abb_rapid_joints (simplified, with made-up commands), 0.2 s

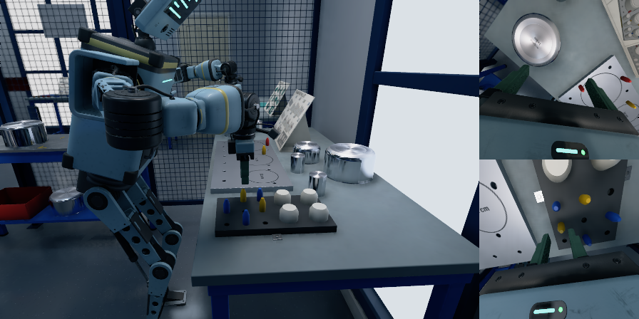R joints 97 68 -83 120 83 -88 53, 408 -323 97, 1 0 -100, 0 -100 0, 35. L joints 131 84 -105 116 -94 91 -114, 411 465 188, 14 10 -99, 57 -82 0, 110. Torso joints 461. Base. Camera 361 -1017 406, 4 94 -34, 100 -5 -1
T_ROB_R: MoveAbsJ [96.9,67.6,-83.0,120.4,82.7,-87.9,52.7], v10, fine, tool0;
T_ROB_R: g_MoveTo 35.4;
T_ROB_L: MoveAbsJ [131.0,84.1,-104.7,116.1,-94.3,91.0,-114.2], v10, fine, tool0;
T_ROB_L: g_MoveTo 110.0;
Set_torso [460.6];
Set_base [0.0,0.0,0.0];

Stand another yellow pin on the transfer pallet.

T_ROB_R: MoveAbsJ [93.1,68.1,-84.5,120.1,79.2,-84.3,52.3], v80, fine, tool0;
Set_base [0.1,0.2,0.0];
